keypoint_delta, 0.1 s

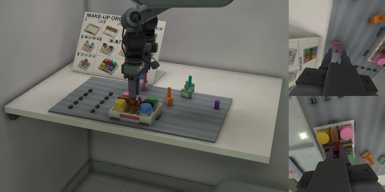R -21 672 1558, 0 100 0, 32 0 95, 19. L 26 658 1802, 0 100 -1, -24 -1 -97, 32. Base. Camera 767, 1 40 92, 100 -3 0

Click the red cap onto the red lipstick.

R500505500506501518494501482 L500500500 B500500500
